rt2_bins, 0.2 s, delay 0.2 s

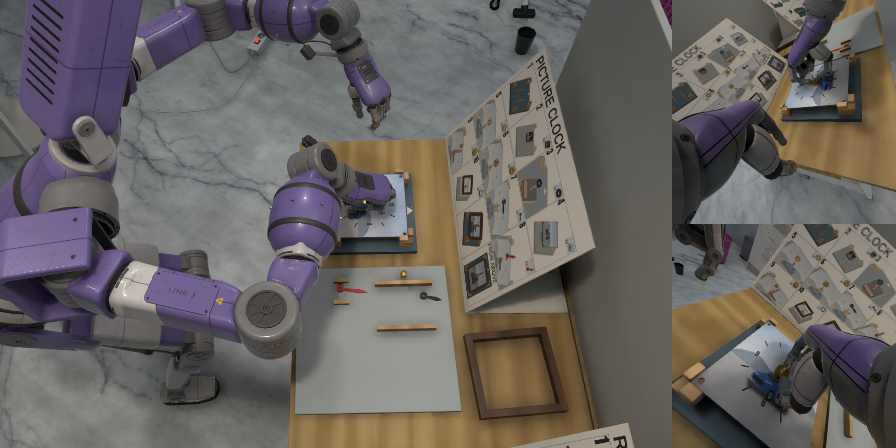R 583 -44 35, 1 0 -100, 100 0 1, 7, tips 15 31 107, 18 61 108, 6 45 62, -10 43 56. L 616 150 77, 0 0 -100, -49 87 0, 16, tips 15 -25 125, 15 -68 125, 6 -43 74, -10 -41 66. Base. Camera 441 -651 1043, 6 50 -86, 98 -18 -4

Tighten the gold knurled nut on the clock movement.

0 129 128 128 128 129 184 229 127 125 128 128 129 128 128 128 128 128 128 128 128 128 128 128 128 128 214 128 128 128 128 128 128 128 128 128 128 128 128 128 128 128
